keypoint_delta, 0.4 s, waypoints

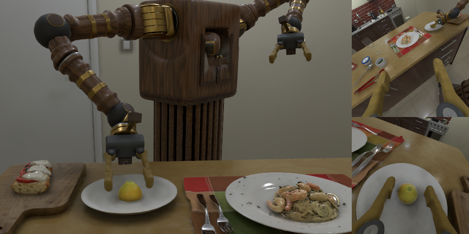R -98 299 737, 19 48 -86, -98 0 -21, 70. L 375 64 1230, -24 49 -84, -94 9 33, 100. Camera 339, 0 21 98, 100 0 0

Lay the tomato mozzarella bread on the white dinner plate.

R443434521512507507487507500 L500500501499500500499499499
